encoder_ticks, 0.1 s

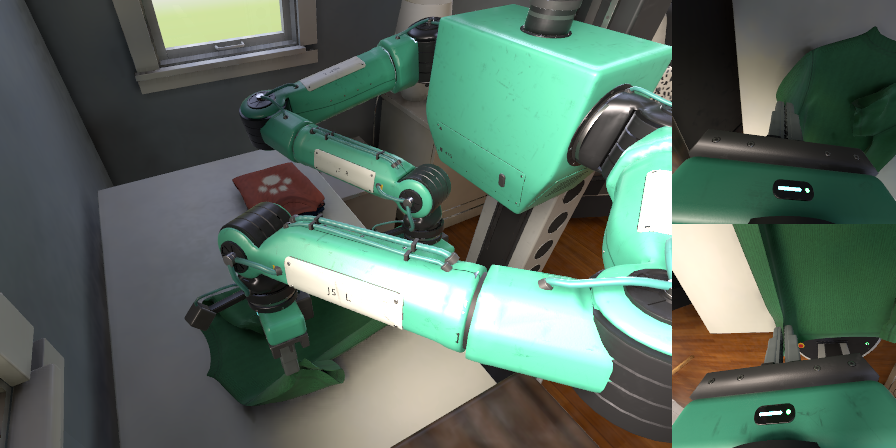R joints 79 7 -94 119 72 -79 114, 345 121 49, 0 23 -97, -3 -97 -23, 4. L joints 97 28 -103 90 88 -93 56, 632 160 110, 1 25 -97, -10 -96 -25, 2. Torso joints 533. Base. Camera 711 434 628, -37 -64 -67, -87 50 0
2941,2126,979,3399,2867,1153,3350,4,3150,2362,882,3073,3052,989,2684,2,533,0,0,2048

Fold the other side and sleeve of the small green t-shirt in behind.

2936,2153,984,3424,2853,1168,3349,3,3156,2315,882,3050,3057,957,2722,4,533,0,0,2048
